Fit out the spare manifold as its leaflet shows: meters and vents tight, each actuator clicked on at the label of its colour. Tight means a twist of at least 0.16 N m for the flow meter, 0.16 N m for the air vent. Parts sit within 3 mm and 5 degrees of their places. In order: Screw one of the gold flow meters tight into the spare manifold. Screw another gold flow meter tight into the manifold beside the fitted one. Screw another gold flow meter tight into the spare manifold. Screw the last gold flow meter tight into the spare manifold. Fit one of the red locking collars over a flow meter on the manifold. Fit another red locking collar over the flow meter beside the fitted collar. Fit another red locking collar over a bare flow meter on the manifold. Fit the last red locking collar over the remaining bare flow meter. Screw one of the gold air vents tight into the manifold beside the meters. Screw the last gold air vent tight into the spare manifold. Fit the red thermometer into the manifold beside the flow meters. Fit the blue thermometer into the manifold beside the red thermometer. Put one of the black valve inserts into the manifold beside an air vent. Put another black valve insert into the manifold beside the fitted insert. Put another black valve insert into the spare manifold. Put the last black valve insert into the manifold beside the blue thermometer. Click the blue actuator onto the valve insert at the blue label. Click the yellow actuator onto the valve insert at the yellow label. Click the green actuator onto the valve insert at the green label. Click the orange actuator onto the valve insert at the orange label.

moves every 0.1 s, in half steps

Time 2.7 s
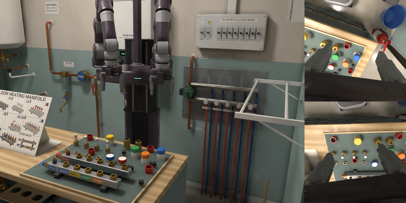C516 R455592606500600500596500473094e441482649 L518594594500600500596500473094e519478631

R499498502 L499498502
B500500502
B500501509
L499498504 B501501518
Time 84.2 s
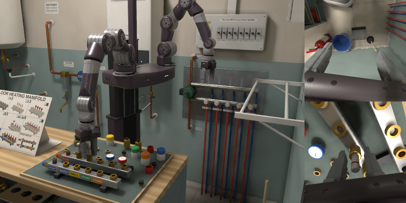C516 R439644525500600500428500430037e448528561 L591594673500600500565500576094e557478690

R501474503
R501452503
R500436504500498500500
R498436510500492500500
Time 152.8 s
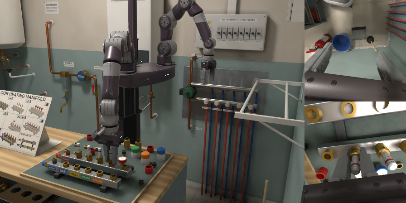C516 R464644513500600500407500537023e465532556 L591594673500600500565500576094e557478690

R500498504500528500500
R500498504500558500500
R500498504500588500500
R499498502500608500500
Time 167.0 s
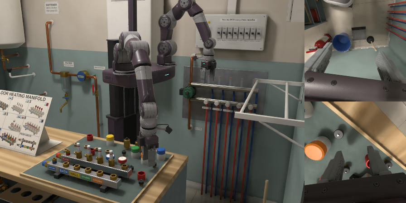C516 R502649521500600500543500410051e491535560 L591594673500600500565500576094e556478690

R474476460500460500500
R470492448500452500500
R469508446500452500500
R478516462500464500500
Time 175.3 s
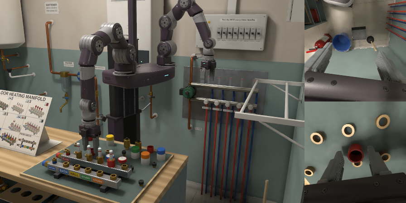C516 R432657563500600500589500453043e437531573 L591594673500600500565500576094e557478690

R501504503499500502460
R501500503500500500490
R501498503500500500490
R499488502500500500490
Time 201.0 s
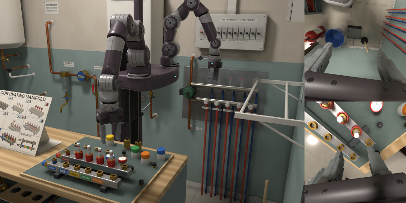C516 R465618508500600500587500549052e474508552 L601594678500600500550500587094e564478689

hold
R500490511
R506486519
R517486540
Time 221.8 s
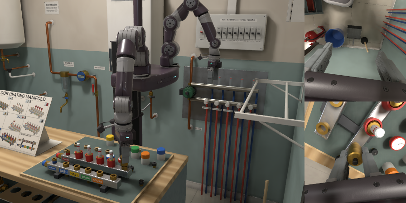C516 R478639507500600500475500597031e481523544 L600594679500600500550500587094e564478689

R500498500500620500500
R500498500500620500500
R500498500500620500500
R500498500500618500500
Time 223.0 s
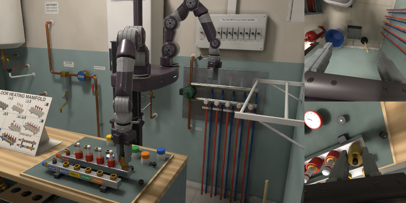C516 R478639507500600500572500431031e481523544 L600594679500600500550500587094e564478689

R499498502500620500500
R499498502500618500500
R499500502500618500500
R499500502500620500500
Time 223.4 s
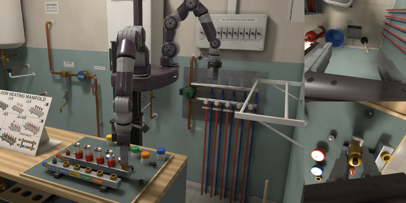C516 R478640507500600500495500400031e481523544 L600594678500600500550500587094e564478689

R500500500500620500500
R500500500500618500500
R499500502500618500500
R499498502500606500500
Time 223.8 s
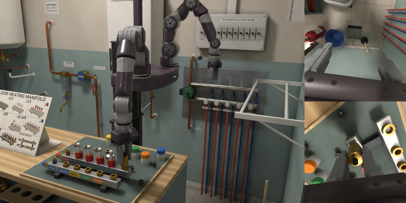C516 R478640507500600500421500439031e481524544 L600594679500600500550500587094e564478689

R499498502500580500500
R499498502500550500500
R499498502500522500500
hold
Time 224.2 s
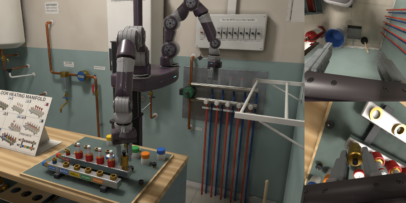C516 R478640507500600500403500475031e481523544 L600594679500600500550500587094e564478689

hold
R499498502500500500515
R499498502500500500512
hold
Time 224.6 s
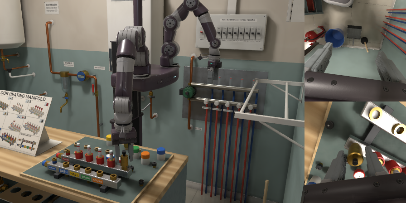C516 R478640507500600500403500476043e481523544 L600594678500600500550500587094e564478689

hold
R501498503500494500500
R501498503500470500500
R499498502500442500500
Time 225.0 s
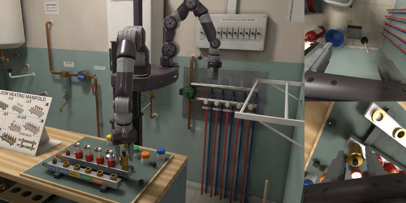C516 R478640507500600500408500462043e482524544 L600594678500600500550500587094e564478689

R499498504500414500500
R499498504500392500500
R499496502500382500500
R499496502500382500500
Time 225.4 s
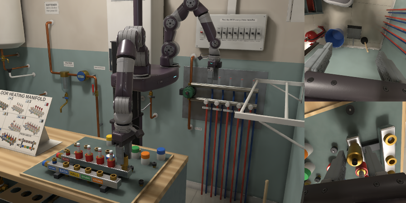C516 R478640507500600500460500408043e482524544 L600594678500600500550500587094e564478689

R499496502500382500500
R499498504500380500500
R499498502500380500500
R499500502500382500500
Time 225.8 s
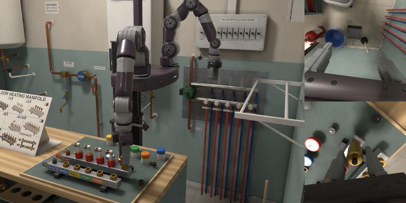C516 R478640507499600500543500410043e481523544 L600594678500600500550500587094e564478689

R501498503500382500500
R501498503500380500500
R501496503500380500500
R499498504500382500500
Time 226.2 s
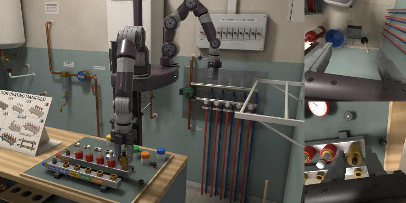C516 R478640507500600499597500475043e482523544 L600594678500600500550500587094e564478689

R499498504500382500500
R499498504502382501500
R499496502502380501500
R501496503500380500500
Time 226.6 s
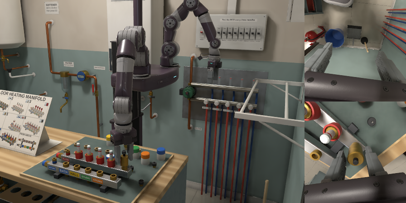C516 R478640507500600500582500557043e481524544 L600594678500600500550500587094e564478689

R501498503500382500500
R501498503500382500500
R499498502500380500500
R499498502498380499500
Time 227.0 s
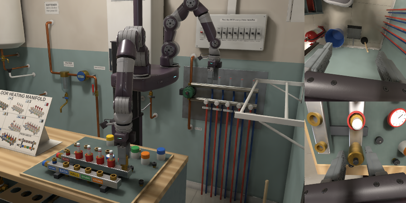C516 R478640507500600500511500599043e482524544 L600594678500600500550500587094e564478689

R499498504498380499500
R499496504500382500500
R499496502500382500500
R501498503500386500500
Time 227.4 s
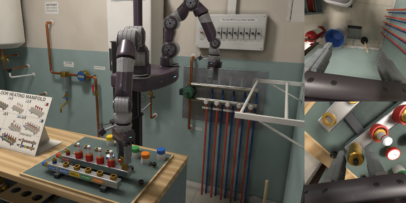C516 R478640507500600500432500573043e481524544 L600594678500600500550500587094e564478689

R501500503500406500500
R499498502498434499460
R499498502498466499460
R499498504500488500466
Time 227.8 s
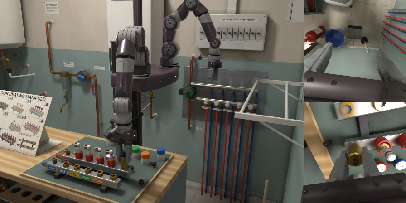C516 R478640507500600500408500540031e481524544 L600594678500600500550500587094e564478689

hold
R501498503500506500500
R501498503500530500500
R501498503500558500500
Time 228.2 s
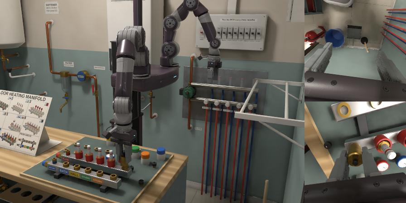C516 R478640507500600500415500552030e481524544 L600594678500600500550500587094e564478689

R501496503500588500500
R501496503500608500500
R499496502500618500500
R500498500500620500500
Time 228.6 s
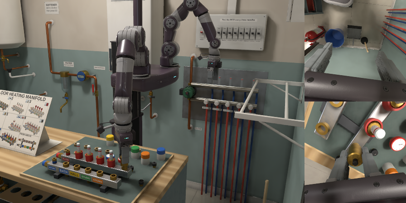C516 R478640507500600500475500597030e481524544 L600594678500600500550500587094e564478689

R500496500500620500500
R502496501500618500500
R500496500500618500500
R500498500500620500500
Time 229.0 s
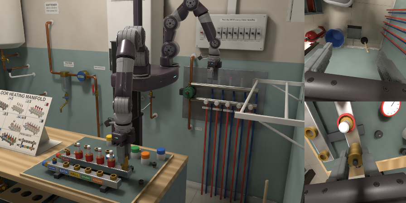C516 R478640507500600500557500582030e481524544 L600594679500600500550500587094e564478689

R500498500500620500500
R500498500500620500500
R500498500500618500500
R500498500500620500500
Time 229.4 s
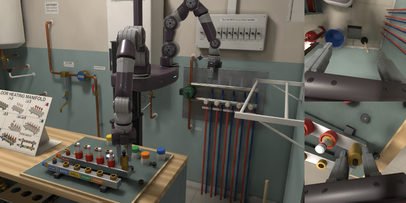C516 R478640507500600500600500510030e481524544 L600594679500600500550500587094e564478689

R500498500500620500500
R500498500500618500500
R500498500500618500500
R498498499500618500500
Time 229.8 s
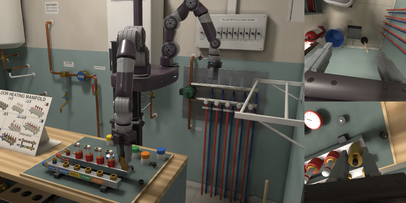C516 R478640507500600500572500431030e482524544 L600594679500600500550500587094e564478689

R498498499500620500500
R498498499500620500500
R497498501500618500500
R497498501500618500500
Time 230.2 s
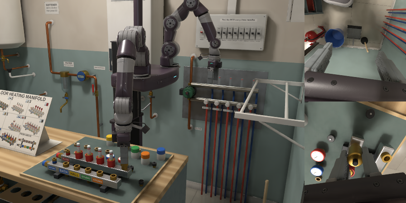C516 R478640507500600500495500400030e482524544 L600594679500600500550500587094e564478689

R497498501500620500500
R497498501500620500500
R497496501500620500500
R497496503500616500500
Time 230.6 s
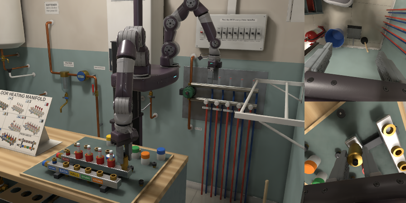C516 R478640507500600500421500439030e481524544 L600594678500600500550500587094e564478689

R497496503500592500500
R497496503500566500500
R497496503500534500500
R499496504500512500500
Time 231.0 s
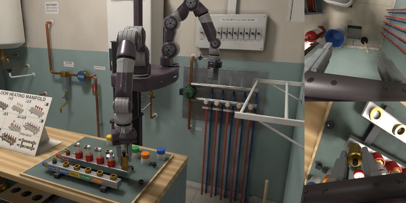C516 R478640507500600500403500475030e481524544 L600594678500600500550500587094e564478689

hold
hold
R499496504500500500515
R499496504500500500512
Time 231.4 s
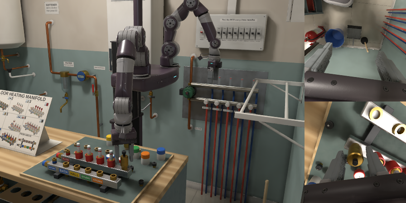C516 R478640507500600500403500476044e481524544 L600594678500600500550500587094e564478689

hold
R499498502
R499498502500494500500
R499498502500470500500
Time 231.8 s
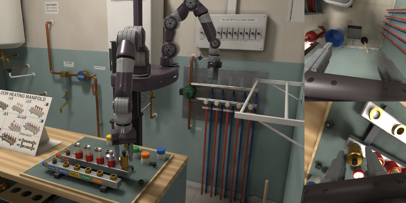C516 R478640507500600500404500472042e481524544 L600594678500600500550500587094e564478689

R501498503500442500500
R501498503498414499500
R501498503498394499500
R499498502500384500500
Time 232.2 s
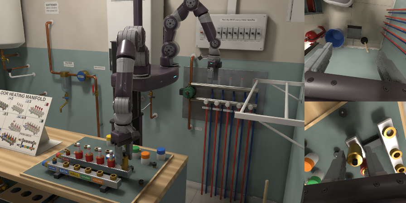C516 R478640507500600500441500420042e481524544 L600594678500600500550500587094e564478689

R500498504500382500500
R500498504500382500500
R499496504500382500500
R499496502500382500500
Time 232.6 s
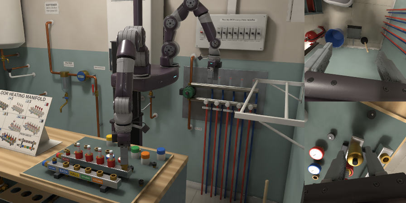C516 R478640507500600500522500402042e481524544 L600594678500600500550500587094e564478689

R499498502500382500500
R499498502500382500500
R499498504500382500500
R499498502500382500500
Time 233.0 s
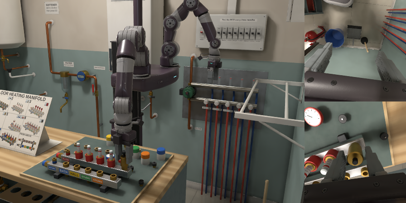C516 R478640507500600500588500452042e481524544 L600594678500600500550500587094e564478689

R499498502500382500500
R501498503500382500500
R501498503500382500500
R499498502500382500500
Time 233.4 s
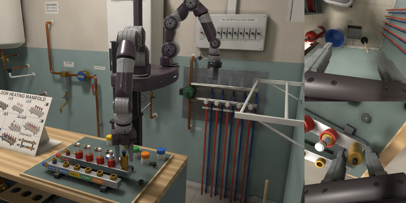C516 R478640507500600500594500535042e481524544 L600594678500600500550500587094e564478689

R499498502500382500500
R499496504500380500500
R499496504500380500500
R499498502500382500500
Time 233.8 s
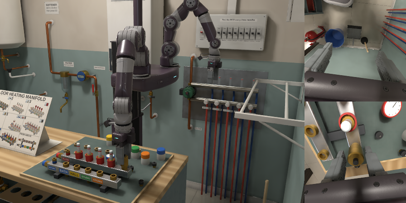C516 R478640507500600501535499594042e481524544 L600594678500600500550500587094e564478689

R501498503498382499500
R501498503498382499500
R499496502499386502500
R499498502499408502500
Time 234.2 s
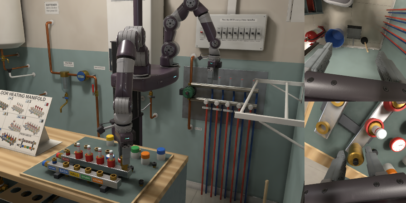C516 R478640507500600500455500589042e481524544 L600594678500600500550500587094e564478689

R499498502500436500460
R501498503500466500460
R499496502500488500460
hold
